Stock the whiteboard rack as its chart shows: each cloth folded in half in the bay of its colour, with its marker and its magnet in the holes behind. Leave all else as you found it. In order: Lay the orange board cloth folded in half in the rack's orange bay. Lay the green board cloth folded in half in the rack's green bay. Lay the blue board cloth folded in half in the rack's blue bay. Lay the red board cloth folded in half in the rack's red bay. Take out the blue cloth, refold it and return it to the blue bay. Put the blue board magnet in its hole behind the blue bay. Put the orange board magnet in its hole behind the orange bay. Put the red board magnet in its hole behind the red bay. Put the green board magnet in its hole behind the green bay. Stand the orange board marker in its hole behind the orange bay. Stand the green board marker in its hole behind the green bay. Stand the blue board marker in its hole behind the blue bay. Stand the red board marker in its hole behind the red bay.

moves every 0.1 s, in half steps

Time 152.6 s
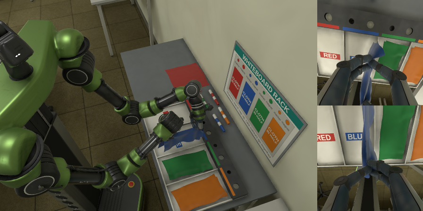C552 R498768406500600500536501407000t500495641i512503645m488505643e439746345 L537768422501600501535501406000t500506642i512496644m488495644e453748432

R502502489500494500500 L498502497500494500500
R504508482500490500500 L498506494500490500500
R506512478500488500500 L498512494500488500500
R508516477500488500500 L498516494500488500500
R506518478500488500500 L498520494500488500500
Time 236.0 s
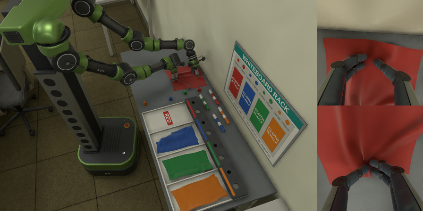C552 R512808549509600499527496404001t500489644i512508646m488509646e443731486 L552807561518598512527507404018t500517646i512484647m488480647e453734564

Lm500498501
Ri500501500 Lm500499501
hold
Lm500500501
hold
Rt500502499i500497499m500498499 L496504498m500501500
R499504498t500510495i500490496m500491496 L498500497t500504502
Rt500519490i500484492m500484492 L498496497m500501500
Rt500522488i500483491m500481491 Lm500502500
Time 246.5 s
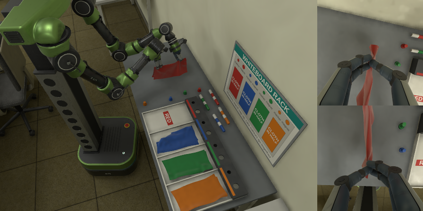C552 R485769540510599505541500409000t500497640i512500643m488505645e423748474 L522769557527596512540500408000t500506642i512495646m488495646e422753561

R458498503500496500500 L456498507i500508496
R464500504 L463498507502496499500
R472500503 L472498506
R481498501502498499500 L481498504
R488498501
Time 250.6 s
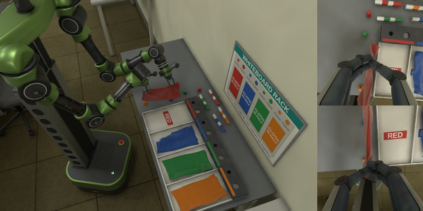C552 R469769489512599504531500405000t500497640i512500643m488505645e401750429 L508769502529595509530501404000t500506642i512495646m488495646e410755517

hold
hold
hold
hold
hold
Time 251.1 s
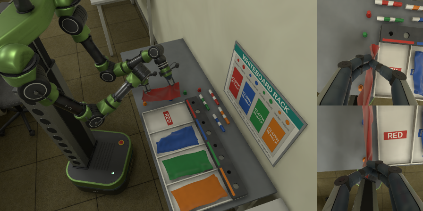C552 R469769489512599504531500405000t500497640i512500643m488505645e401750429 L508769502529595509530501404000t500506642i512495646m488495646e410755517

hold
hold
hold
hold
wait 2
R498502497 L499500496
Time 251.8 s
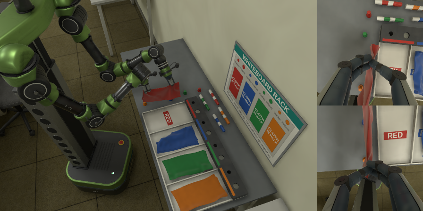C552 R469769489512599504531500405000t500497640i512500643m488505645e401750429 L508769502529595509530501404000t500506642i512495646m488495646e410755517

R500504493 L500504493
R502510486 L502510489
R504516482 L503514483
R505522476 L505520476
R507526472503500500500 L506526474503500500500
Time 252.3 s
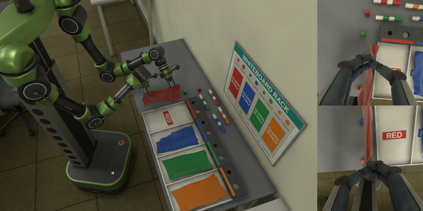C552 R470771486511599504531501405000t500497640i512500643m488505645e400751428 L509771499528595510530501405000t500506642i512495646m488495646e410755517

R507532472 L507530472
R508534474506500501500 L507534472504500499500
R505538476506500501500 L506536474504502499500
R505540476507502502500 L505540476506502501500
R504542478507500502500 L505540479507500502500
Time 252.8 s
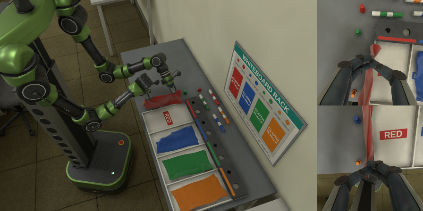C552 R471778482511599507531504405000t500497640i512500643m488505645e398752424 L510778495528595512529503404000t500506642i512495646m488495646e409755515

R504542475508500501500 L504540478507500502500
R504540472510500503500 L506538474510500503500
R506536468510500503500 L506536471510500503500
R509532464511500502500 L505534466511500502500
R510530463511500502500 L507530465511500502500
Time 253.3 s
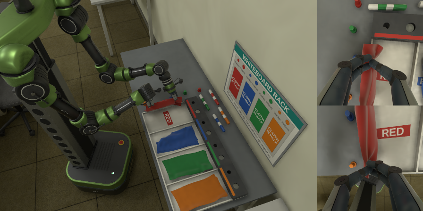C552 R473787475508599514530511405000t500497640i512500643m488505645e396753420 L512787489526595518529511405000t500506642i512495646m488495646e411754513

R509528461512500503500 L507528463512500503500
R509528461512500503500 L509526461512500503500
R509528459512500503500 L509526461512500503500
R511526460512500503500 L509526461512500503500
R511524460510500503500 L509524461511500502500
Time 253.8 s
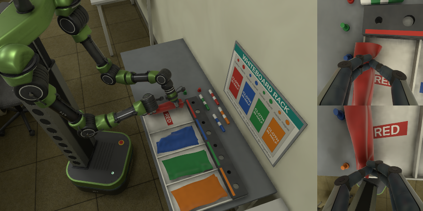C552 R476793468506597523530520407000t500497640i512500643m488505645e395754417 L514793481523593527529520406000t500506642i512495646m488495646e415753509

R511524460510500503500 L511524460510500503500
R512524459510500503500 L511524460510500503500
R511522460510500503500 L513522461510500503500
R511520460510500503500 L511520460508500501500
R511518460508500501500 L511516460508502501500
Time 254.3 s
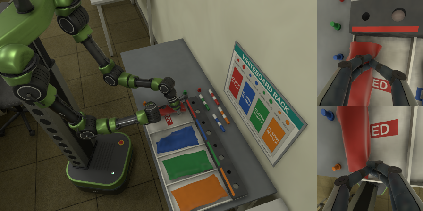C552 R478798459503595530529528408000t500497640i512500643m488505645e396754414 L517798473521592534528528408000t500506642i512495646m488495646e421750503

R509516461507500502500 L509514461507500502500
R509514464507500502500 L511514465507500502500
R508512467 L511512467506500501500
R507510472506500501500 L509510471506500501500
R505508476 L504508475
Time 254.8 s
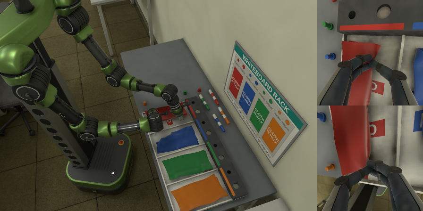C552 R480801453502594534529532410000t500497640i512500643m488505645e398753412 L519801467520590538528532410000t500506643i512495646m488495646e426746498

R503506480504500502500 L503506480503500500500
R504502485 L502504486
R503502490 L500500490
R501500494
hold
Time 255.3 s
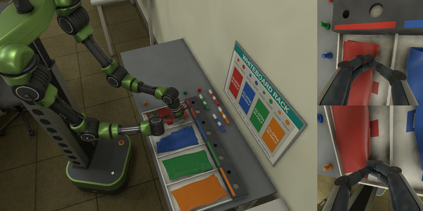C552 R481802449501593536529534411000t500497640i512500643m488505645e399753411 L520802463519590540528534410000t500506643i512495646m488495646e428745496

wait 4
R500498503502500499500 L498500501
hold
hold
hold
R499500498 L499500498
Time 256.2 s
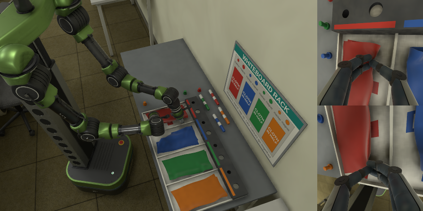C552 R482802449501593537529535411000t500497640i512500643m488505645e399753411 L520802463519590540528534410000t500506643i512495646m488495646e428745496

R499502496 L499502496
R500502490 L500502493
R502502489 L501502492
R502502489 L501502492
R501502492 L502502493
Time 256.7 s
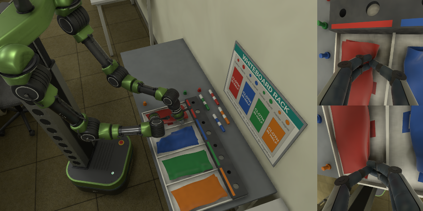C552 R482803447502593537529535411000t500497640i512500643m488505645e400753410 L520803462519590540528534410000t500506643i512495646m488495646e428744495

L501500494
R500500497
hold
L498498501
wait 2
R498496501t500512493i500490495m500486492 L498496501501500502500t500496498i500506497m500505497
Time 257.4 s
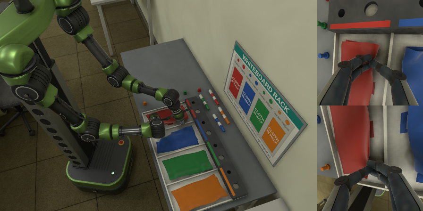C552 R482803447501593537529535411000t500497640i512500643m488505645e400753410 L521803461519590540528534410000t500506643i512495646m488495646e429744495

R497494500t500497500i500505500m500501498 L498494501t500507501i500494500m500494500
R497490500t500479505i500518503m500517501 L500490500t500519503i500480501m500481501
R497488500t500475505i500523503m500520501 L499488498t500523503i500478500m500477501
R499486498t500476504i500524503m500522502 L499486498i500481501
R499484498t500488501m500513501 L499484498
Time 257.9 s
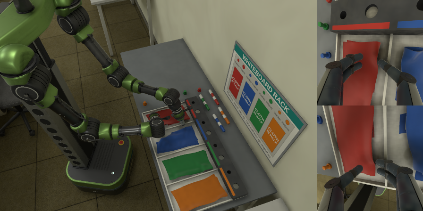C552 R482801446502593537529535411030t500475645i512521646m488522646e400753410 L521801461519590540528535410035t500527645i512476646m488475646e429743494

R499474498 L499470498i500495500
R499464498 L500456497
R499458498 L500450497
R498456501497500500500 L499452498497500500500
R498458501496500501500 L498456501494500502500
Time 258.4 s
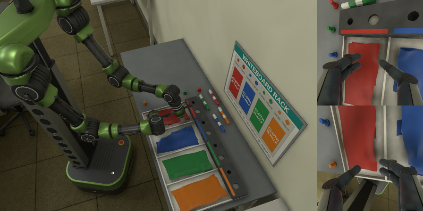C552 R482794446502593536529534410042t500470645i512529647m488529646e400753410 L521793460519590539528534410042t500530645i512471647m488471646e430743494

R498462504493500500500 L498462504491500504500
R498466507488500501500 L498466507488498507500
R497468510486500501500 L499468508483498507500
R495470511481500501500 L498472511479496508500
R495474514478498501500 L498474514475496510500
